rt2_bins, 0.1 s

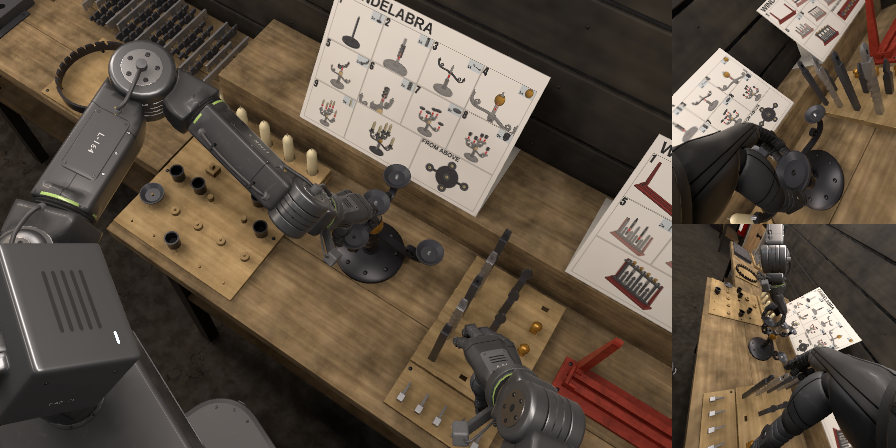R 471 -226 324, 0 0 -100, 44 90 0, 81, tips 13 -10 103, 18 89 104, 3 89 105, -11 90 102, -24 88 86. L 513 87 201, 0 1 -100, -100 2 0, 45, tips 13 -11 105, 20 -68 105, 5 -68 105, -8 -36 47, -18 -35 43. Base. Camera 188 -290 1190, 28 37 -89, 80 -59 1

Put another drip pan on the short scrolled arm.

0 128 128 128 128 128 128 0 128 128 128 128 128 128 128 128 128 128 128 128 128 128 128 127 128 126 128 128 128 160 128 128 128 128 128 128 128 128 128 128 128 128 128 128 128 128 128 128
